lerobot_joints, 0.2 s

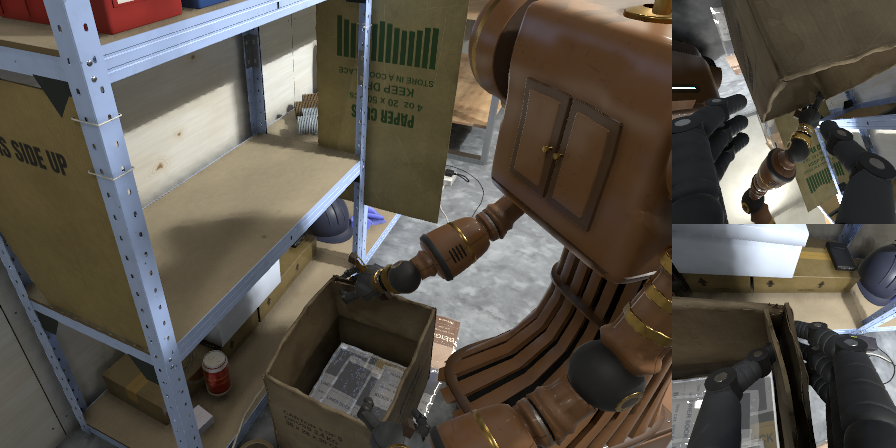R joints -24 3 88 123 53 -13, 327 -416 300, 35 -69 -63, -75 -61 25, 7, tips 0 -12 145, 23 14 147, 0 13 147, -23 11 146. L joints 10 -4 55 54 -92 123, 385 -2 338, -30 -84 -45, 77 -49 41, 75, tips 0 47 145, 23 -45 147, 0 -45 147, -23 -45 147. Torso joints 453. Camera 680 536 1204, -26 -78 -57, -95 32 0
{"right_j1.pos": -24.2, "right_j2.pos": 2.5, "right_j3.pos": 88.0, "right_j4.pos": 123.1, "right_j5.pos": 53.4, "right_j6.pos": -13.0, "right_grip.pos": 6, "right_thumb_x.pos": 0.0, "right_thumb_y.pos": -12.1, "right_thumb_z.pos": 144.6, "right_index_x.pos": 23.0, "right_index_y.pos": 13.9, "right_index_z.pos": 146.8, "right_middle_x.pos": 0.0, "right_middle_y.pos": 12.7, "right_middle_z.pos": 146.6, "right_ring_x.pos": -23.0, "right_ring_y.pos": 11.3, "right_ring_z.pos": 146.4, "left_j1.pos": 9.6, "left_j2.pos": -4.1, "left_j3.pos": 54.6, "left_j4.pos": 54.4, "left_j5.pos": -92.3, "left_j6.pos": 122.6, "left_grip.pos": 59, "left_thumb_x.pos": 0.0, "left_thumb_y.pos": 47.3, "left_thumb_z.pos": 145.4, "left_index_x.pos": 23.0, "left_index_y.pos": -45.3, "left_index_z.pos": 146.9, "left_middle_x.pos": 0.0, "left_middle_y.pos": -45.3, "left_middle_z.pos": 146.9, "left_ring_x.pos": -23.0, "left_ring_y.pos": -45.3, "left_ring_z.pos": 146.9, "t1.pos": 453.3}

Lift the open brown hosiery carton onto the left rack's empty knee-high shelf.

{"right_j1.pos": -24.2, "right_j2.pos": 2.4, "right_j3.pos": 88.2, "right_j4.pos": 123.2, "right_j5.pos": 53.5, "right_j6.pos": -13.2, "right_grip.pos": 0, "right_thumb_x.pos": 0.0, "right_thumb_y.pos": 8.0, "right_thumb_z.pos": 134.2, "right_index_x.pos": 23.0, "right_index_y.pos": 1.3, "right_index_z.pos": 142.5, "right_middle_x.pos": 0.0, "right_middle_y.pos": 0.0, "right_middle_z.pos": 141.8, "right_ring_x.pos": -23.0, "right_ring_y.pos": 0.6, "right_ring_z.pos": 141.9, "left_j1.pos": 11.8, "left_j2.pos": -6.0, "left_j3.pos": 45.7, "left_j4.pos": 52.9, "left_j5.pos": -87.1, "left_j6.pos": 119.1, "left_grip.pos": 59, "left_thumb_x.pos": 0.0, "left_thumb_y.pos": 47.8, "left_thumb_z.pos": 145.5, "left_index_x.pos": 23.0, "left_index_y.pos": -45.7, "left_index_z.pos": 146.9, "left_middle_x.pos": 0.0, "left_middle_y.pos": -45.7, "left_middle_z.pos": 146.9, "left_ring_x.pos": -23.0, "left_ring_y.pos": -45.7, "left_ring_z.pos": 146.9, "t1.pos": 453.4}
